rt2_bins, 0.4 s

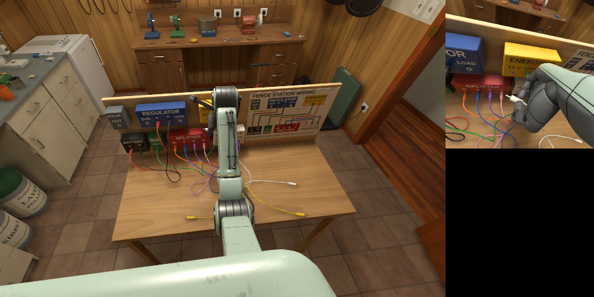R 65 691 274, -33 -3 -94, 42 89 -18, 0, tips 23 41 129, 25 67 131, 8 54 78, -14 51 69. Base. Head 83 48. Camera 39 79 847, 8 66 -74, 99 -12 0

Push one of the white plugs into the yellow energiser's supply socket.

0 127 129 128 136 122 112 255 128 128 128 128 128 128 128 128 128 128 128 128 128 128 128 128 128
